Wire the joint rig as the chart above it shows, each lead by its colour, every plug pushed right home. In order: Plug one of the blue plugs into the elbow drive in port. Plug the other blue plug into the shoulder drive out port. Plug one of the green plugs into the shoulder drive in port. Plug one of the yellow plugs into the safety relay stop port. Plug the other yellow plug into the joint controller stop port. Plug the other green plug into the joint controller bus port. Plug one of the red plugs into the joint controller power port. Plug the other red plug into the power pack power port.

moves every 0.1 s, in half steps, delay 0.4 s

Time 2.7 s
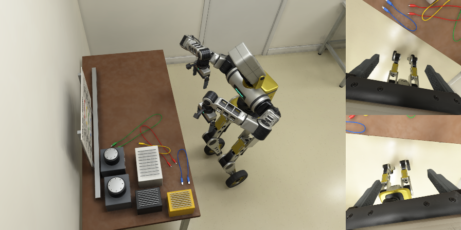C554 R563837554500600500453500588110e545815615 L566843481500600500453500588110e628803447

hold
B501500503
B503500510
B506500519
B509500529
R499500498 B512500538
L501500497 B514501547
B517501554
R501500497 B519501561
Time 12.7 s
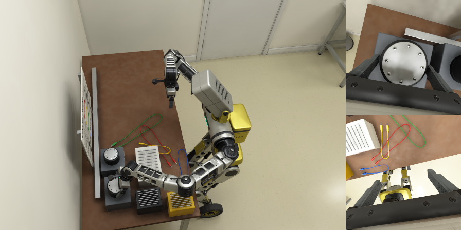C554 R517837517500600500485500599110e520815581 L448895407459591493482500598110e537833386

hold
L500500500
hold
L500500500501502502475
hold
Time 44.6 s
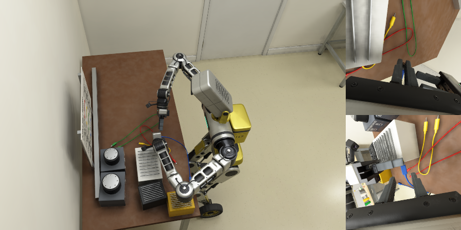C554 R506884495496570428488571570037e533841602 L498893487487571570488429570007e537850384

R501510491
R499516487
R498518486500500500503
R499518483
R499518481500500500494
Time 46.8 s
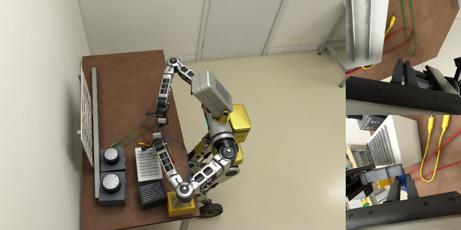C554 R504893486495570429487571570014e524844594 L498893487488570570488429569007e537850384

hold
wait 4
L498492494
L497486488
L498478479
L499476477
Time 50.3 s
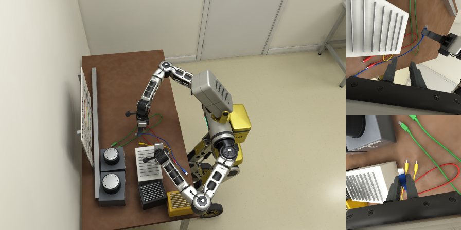C554 R472896492488595469484528594014e510834573 L501879460484573566487432572030e556845368

R474530489515500505500 L507492469496498502500
R479538485510500502500 L505492470
R483544479507500501500 L505490470498500501500
R488546472505500502500 L505490470498498501500
R495538467 L505490470498498501500
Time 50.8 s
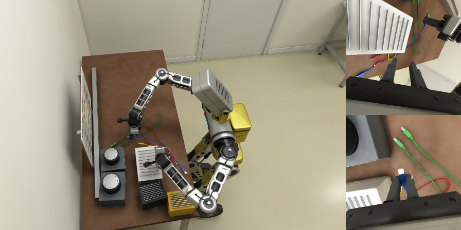C554 R460902490485598489483508598014e505833557 L502877451483574565487433573030e562843365

R499526466503502501500 L505490470498500501500
R501516461 L505490470498500501500
R505512455 L505492470498498501500
R507506454 L504492474498498501500
R506502458500502500500 L504492479498500501500
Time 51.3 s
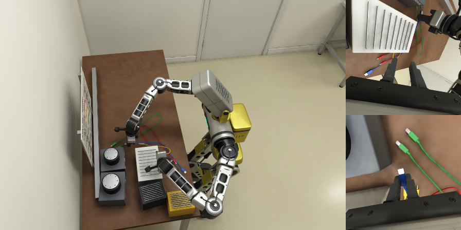C554 R456913484483598496483501598014e502840545 L504874443482575563487435574030e568842362

R504500468 L504494483
R503500477 L501498487
R502498488 L501500493
R500498496
hold
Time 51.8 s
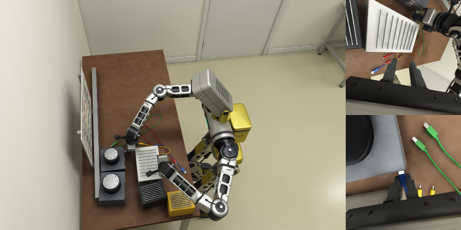C554 R457916473483599497484500599014e503843533 L505872436481576562487436575030e574842360

hold
hold
hold
hold
hold
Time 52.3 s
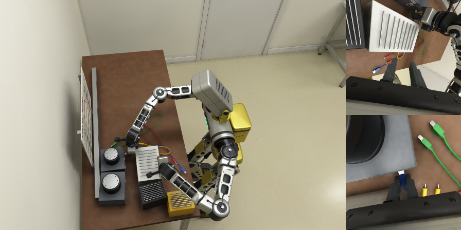C554 R458916470483599497484500599014e503843531 L506871434481576562487436576030e575842360

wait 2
R499500498
R500502494
R499504492
R498504490
R498504490
R496504486
R498504484
R498500501
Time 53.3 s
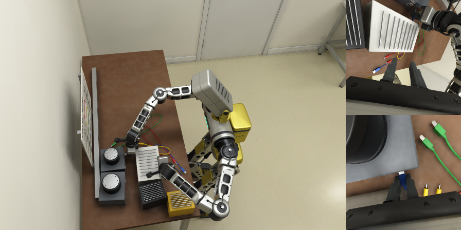C554 R457916469483599497484500599014e503844529 L506871434481576562487436576030e575842360

hold
hold
hold
hold
hold
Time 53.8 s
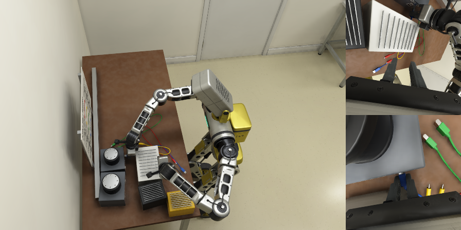C554 R458917467483599498484500599014e504844528 L506871434481576562487436576030e575842360

R496500502 L484502498496500500497
L465504495492502497490
L448508496487502495500
L438512496484502492494
L436518496482502492500
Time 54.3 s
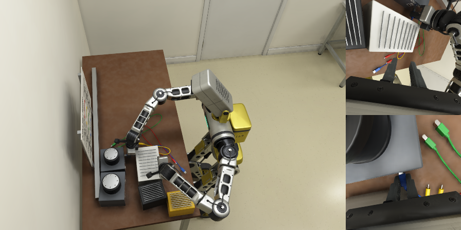C554 R458917468483599497484500599014e503844529 L505871434481577561487436576030e575842360

L438522498482502494495
L440524497481502495500
L445526497480502493492
L452528500482502492500
L458532502482502494500e455490538
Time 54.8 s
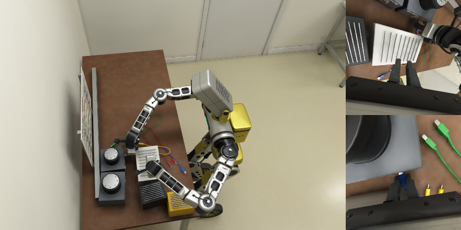C554 R458917468484599497484500599014e504844528 L490875433487585551485448584008e559841366

L460534504484500494500
L462536507488500492500
L465548510492500490500
L468556511492500490500
L477560512492500490500
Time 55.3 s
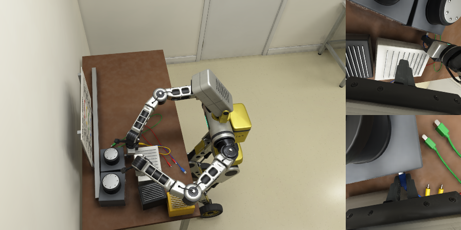C554 R458917468484599497484500599014e504844528 L477882432494593536484464592000e544839377

L486560514495500493500
L495560513497500497500
L496558512
L496552510
L497544508
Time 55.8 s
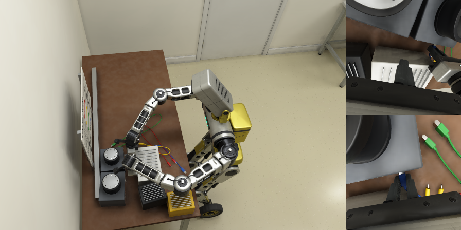C554 R458917468484599497484500599014e504844528 L469896435503596528481473595000e533843389

L499534507
L500526504
hold
L500504500
hold
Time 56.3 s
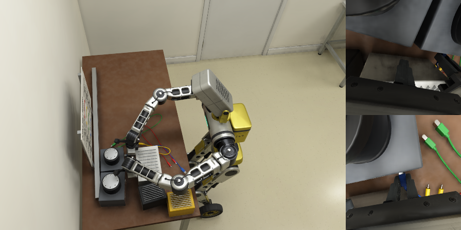C554 R458917468484599497484500599014e504844528 L468911438504596527481474595000e531849393

hold
hold
hold
L503500501
L505500502
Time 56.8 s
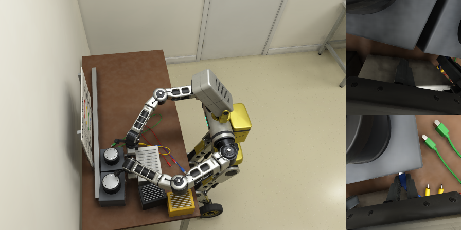C554 R458917468484599497484500599014e504844528 L468913439504596527481474595000e531851394

L510500502
L510500502
L510500502
L509500501
L509500501
L512500504
L517500504
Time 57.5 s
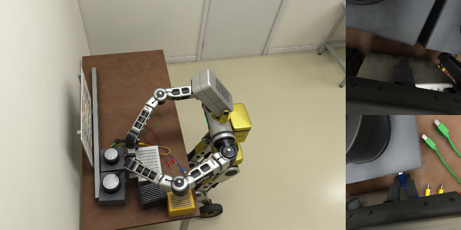C554 R458917468484599497484500599014e504844528 L470913439503596527481474595000e532851392

L521502504
L526504504
L529504507
L530504509
L530506509
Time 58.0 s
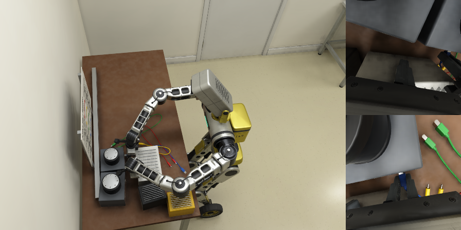C554 R458917468484599497484500599014e503844528 L470912439501596527481474595000e533850390

L530506509
L530506509
L527504508
L527506508
L525506509
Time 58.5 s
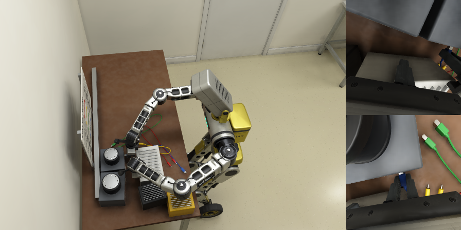C554 R458917468484599497484500599014e503844528 L472912439500596526481474595000e534850388

L524506510
hold
hold
hold
hold
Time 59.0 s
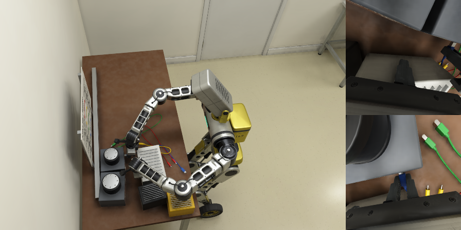C554 R458917468484599497484500599014e504844528 L475912439500596526481474595000e535850386

L512504508
L507504506
L500504504
L495502504
L494502502
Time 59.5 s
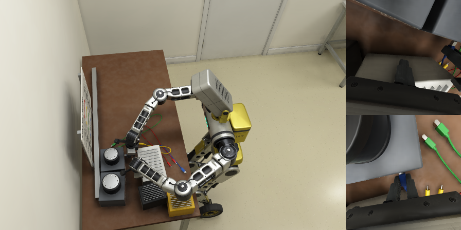C554 R458917468484599497484500599014e504844528 L475912439500596526480474595000e536850386

L496502500
hold
hold
hold
L494484496
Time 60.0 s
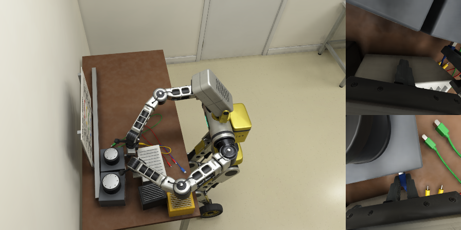C554 R458917468484599497484500599014e504844528 L474913440503596527481474595000e534851389

L490466491
L489446485
Re498500501 L492436482e500464496
L495434478
L499438477502500499514
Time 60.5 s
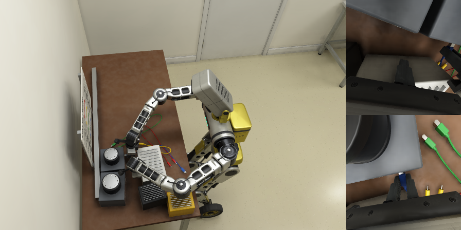C554 R458917468484599497484500599014e504844528 L473911439503596527481474595000e534850389

L504446479506498504508
L509452481511496511511
L521456483514496514500
L532458484516496513506
L543460484516496513500
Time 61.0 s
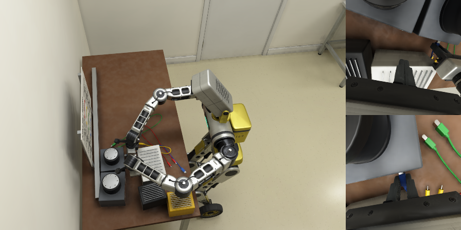C554 R458917468484599497484500599014e504844528 L472894434503596528481473594010e535842387

L550460486516498513506
L562462487516498513500
L568468487516496513505
L566476488515496511500
L561484490513498510500
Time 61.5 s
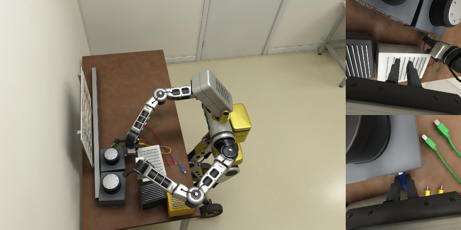C554 R458917468484599497484500599014e504844528 L481882429490591541482458589023e547841374

L551490492509498507500
L536492494507498506500
L518496497503500503500
L506500500502502499505
hold
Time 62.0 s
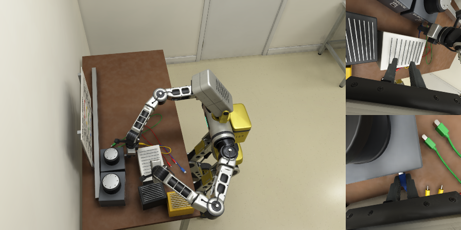C554 R458917468484599497484500599014e504844528 L498875426478583552485445582028e569842362

L498500501500500500497
hold
hold
hold
R501500502
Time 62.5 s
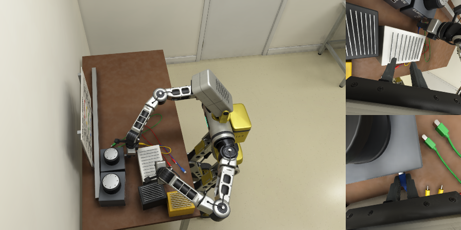C554 R458917468483599497484500599014e504844528 L502874425477581554486443581033e576843360

R504500500
R507500495
R507502491
R504502490
R502502490
R502500488
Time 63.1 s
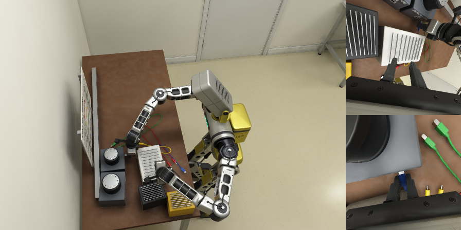C554 R458917468483599497484500599014e503844529 L502874426476581554486443581030e576843360

R502502488
R502502488
R504502488
R503502486
R501502487
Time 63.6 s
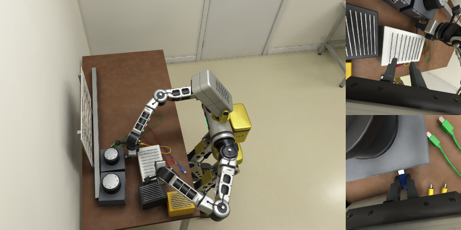C554 R459917465483599497484500599014e504844527 L502874426476581554486443581030e576843360

R502500488
R504500488
R503500486
R502502488
R501500491
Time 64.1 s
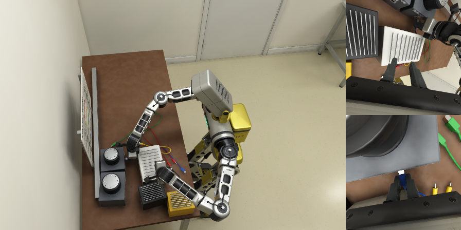C554 R459918462483599497484500599014e505845523 L502874426476581554486443581030e576843360

hold
hold
R500500500
hold
hold
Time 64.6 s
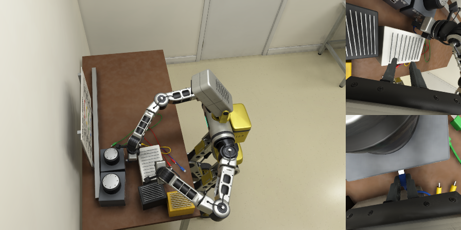C554 R460918459483599497484500599014e505846521 L502874426476581554486443581030e576843360

hold
hold
hold
hold
R498500496
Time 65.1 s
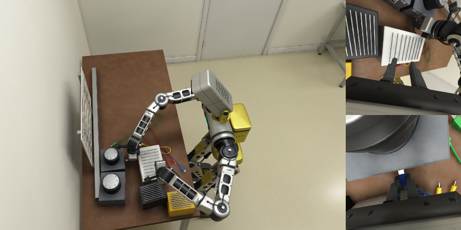C554 R460918459483599497484500599014e505846521 L502874426476581554486443581030e576843360

R498502494
hold
R498500496
hold
hold
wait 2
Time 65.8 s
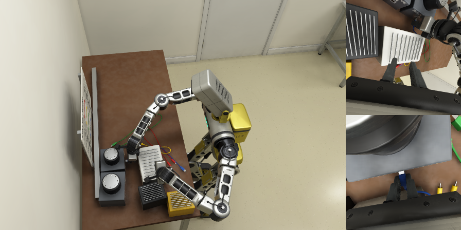C554 R460918459483599497484500599014e506846520 L502874425476581554486443581030e576843360

hold
R497500499
R493500499
R493500499
R495500498
R495502498
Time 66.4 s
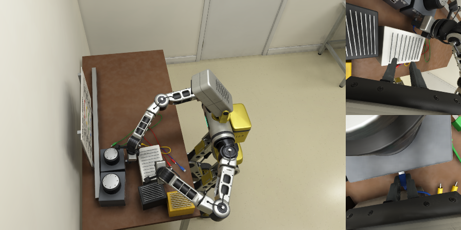C554 R459918459483599497484500599014e506846519 L502874426476581554486443581030e576843360

hold
R496502500
hold
R496502500
R495502498
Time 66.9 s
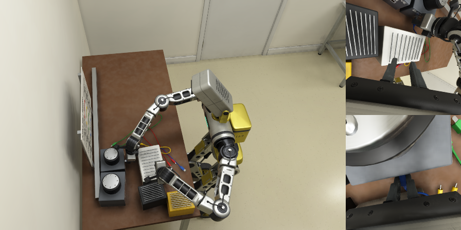C554 R458918458483599497484500599014e506847518 L502874426476581554486443581030e576843360

R494502500 L499502498
R496502500
R497502497
R495502498
R496500500
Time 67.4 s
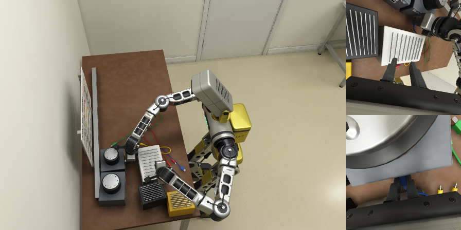C554 R458918458483599497484500599014e506847518 L502874426476581554486443581030e576843360

R494500500
hold
R491500499
R489500500
R489500500
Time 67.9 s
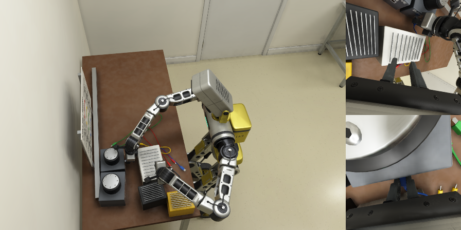C554 R457918458484599497484500599014e507847517 L502874425476581554486443581030e576843360

R489500500500502500500
R487500501
hold
R486500502
R486500502500502500500
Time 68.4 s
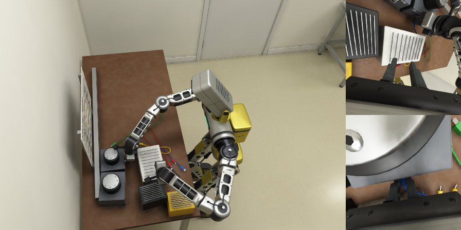C554 R457917458484599497484500599014e507848517 L502874425476581554486443581030e576843360

R486500502
R487500501500502500500
hold
R488500503500500500500
R488500503
